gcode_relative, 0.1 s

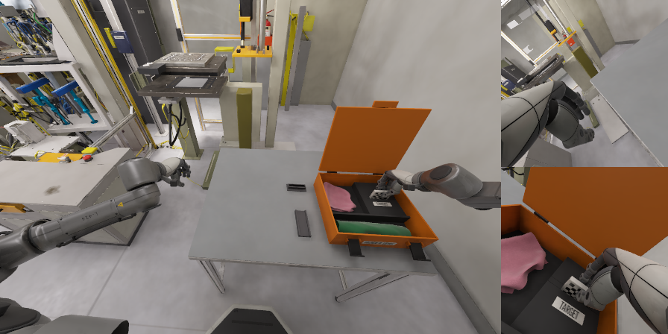R 588 -510 896, 1 2 -100, 100 4 2, 5, tips 16 38 134, 24 59 136, 6 59 135, -12 58 131. L 571 303 938, 17 -1 -98, -98 7 -18, 27, tips 15 -29 134, 25 -72 135, 6 -72 135, -11 -72 132. Base. Camera 137 4 1450, 71 4 -70, 6 -100 0

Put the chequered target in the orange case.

T1 G91 G1 X-0.4 Y-1.0 Z-1.9 A0.0 B0.0 C0.0 S0.0
T1 M100 (index) 0.0 1.1 1.1
T2 G91 G1 X-0.3 Y-0.1 Z0.2 A0.0 B0.0 C0.0 S27.6
